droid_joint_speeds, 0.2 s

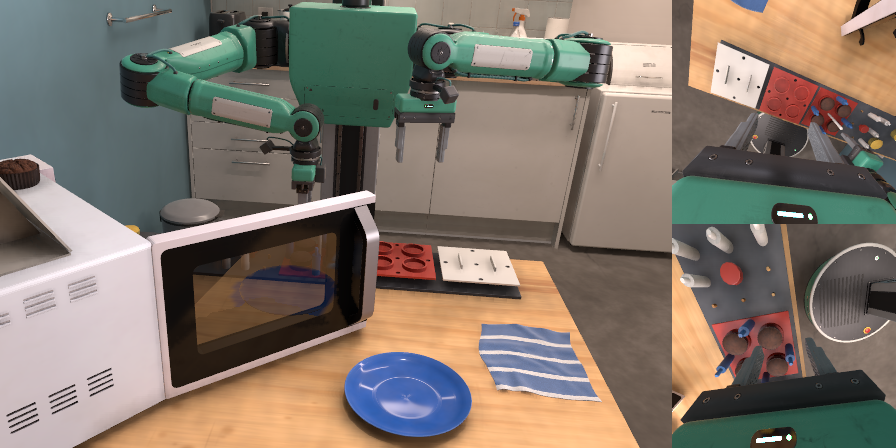R joints 83 30 -100 117 -101 81 -3, 452 -69 103, -2 0 -100, -100 -1 2, 62. L joints 97 43 -88 109 -83 94 -100, 541 175 280, -1 0 -100, 22 -98 0, 74. Torso joints 604. Base. Camera 1708 95 634, -91 -7 -41, -9 100 4

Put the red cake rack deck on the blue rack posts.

[0.01, 0.60, -0.05, 0.18, -0.07, -0.08, -0.40, 0.44, -0.27, -0.01, -0.24, 0.13, -0.34, -0.34, 0.71, 0.33, 0.000, 0.000, 0.000, 0.00]
